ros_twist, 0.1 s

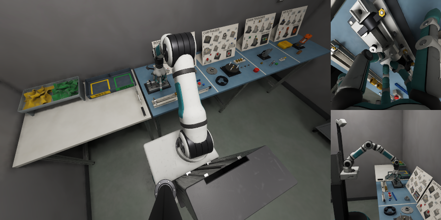R 659 -72 77, -4 1 -100, 0 -100 -1, 22, tips 0 -19 147, 108 -35 133, 11 15 146, -11 16 147, -111 -36 130. Base. Camera 4 160 783, 46 -20 -87, -39 -92 0

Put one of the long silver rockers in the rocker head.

twist: {linear: {x: -0.009, y: 0.004, z: 0.000}, angular: {x: 0.00, y: 0.00, z: 0.00}}
gripper: {position: 0.023}
thumb: {thumb_x: 0.000, thumb_y: 0.000, thumb_z: 0.000}
index: {index_x: 0.000, index_y: 0.000, index_z: 0.000}
middle: {middle_x: 0.000, middle_y: 0.000, middle_z: 0.000}
ring: {ring_x: 0.000, ring_y: 0.000, ring_z: 0.000}
little: {little_x: 0.000, little_y: 0.000, little_z: 0.000}
cmd_vel: {linear: {x: 0.000, y: 0.000}, angular: {z: 0.00}}
